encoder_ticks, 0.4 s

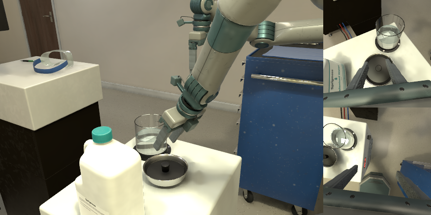R joints 80 0 -58 69 67 -116 62, 673 50 269, 0 0 -100, 0 -100 0, 128. L joints -49 134 8 113 35 -13 88, 637 398 135, 52 -17 -84, -29 -96 0, 58. Torso joints 655. Camera 254 1038 566, 48 -79 -39, -86 -51 -3
2962,2043,1390,2836,2816,732,2750,128,1486,3571,2141,3338,2441,1901,3050,58,655

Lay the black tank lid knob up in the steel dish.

2962,2043,1390,2836,2816,733,2750,128,1510,3587,2120,3342,2457,1914,3050,58,655
